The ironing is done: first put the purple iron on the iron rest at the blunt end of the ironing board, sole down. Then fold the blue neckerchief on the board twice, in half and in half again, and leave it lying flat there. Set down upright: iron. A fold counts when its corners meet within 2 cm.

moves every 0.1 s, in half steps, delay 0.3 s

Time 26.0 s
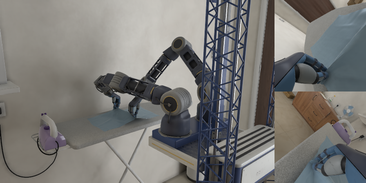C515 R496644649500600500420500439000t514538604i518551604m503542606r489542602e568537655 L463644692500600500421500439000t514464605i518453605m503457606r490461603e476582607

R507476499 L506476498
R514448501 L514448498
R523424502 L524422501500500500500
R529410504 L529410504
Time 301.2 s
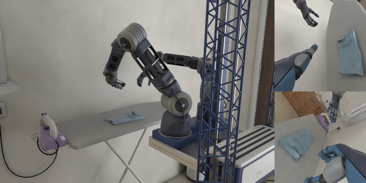C515 R514607700488599509416495447060t513503604i518575605m504576605r489576602e611571676 L462606633475596516476510404025t547413562i522379581m504371585r485379582e493517540

hold
hold
hold
hold
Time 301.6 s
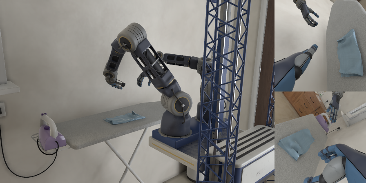C515 R514607700488599509416495447060t513503604i518575605m504576605r489576602e611571676 L462606633475596516476510403025t547413562i522379581m504371585r485379582e493517540

done
